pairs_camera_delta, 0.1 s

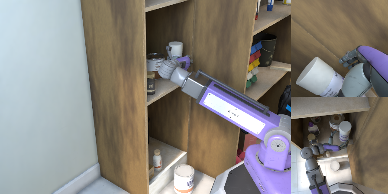R 167 -201 1602, -19 -31 93, 98 -2 19, 81, tips 15 -1 122, 21 95 121, 4 96 123, -13 96 120, -28 95 102. Camera 1189, -2 -89 -45

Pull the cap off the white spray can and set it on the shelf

position x=-5 y=-11 z=+21 grip=+1 thumb thumb_x=+0 thumb_y=+0 thumb_z=+0 index index_x=+0 index_y=+0 index_z=+0 middle middle_x=+0 middle_y=+0 middle_z=+0 ring ring_x=+0 ring_y=+0 ring_z=+0 little little_x=+0 little_y=+0 little_z=+0
